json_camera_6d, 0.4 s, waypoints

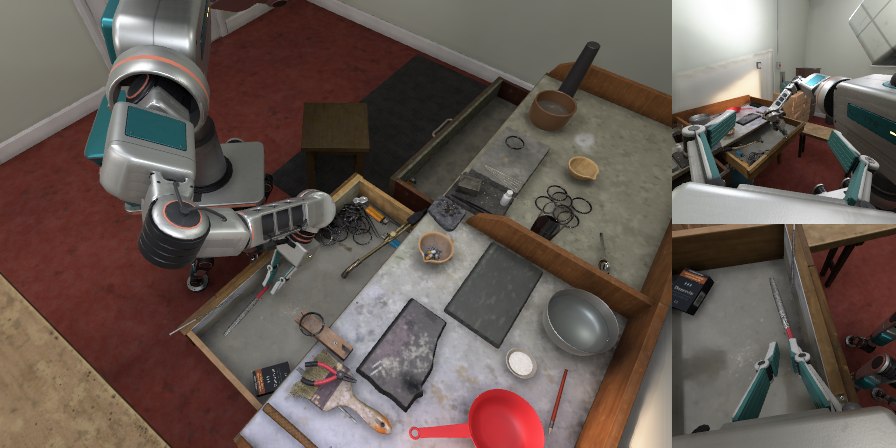R -165 156 1057, -44 73 52, -73 -63 27, 18. L -68 -621 1049, -12 86 -50, -97 0 22, 144. Camera 1007, 1 -56 -83
{"right": {"position": [-0.165, 0.156, 1.057], "rotation": [-0.522, 0.256, -0.813, -0.728, -0.631, 0.269], "gripper": 0.018}, "left": {"position": [-0.068, -0.621, 1.049], "rotation": [-0.189, -0.517, -0.835, -0.975, -0.003, 0.223], "gripper": 0.144}}

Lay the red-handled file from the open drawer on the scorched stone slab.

{"right": {"position": [-0.199, 0.180, 1.058], "rotation": [-0.494, 0.276, -0.824, -0.716, -0.667, 0.206], "gripper": 0.018}, "left": {"position": [-0.068, -0.621, 1.049], "rotation": [-0.189, -0.517, -0.835, -0.975, -0.003, 0.223], "gripper": 0.144}}
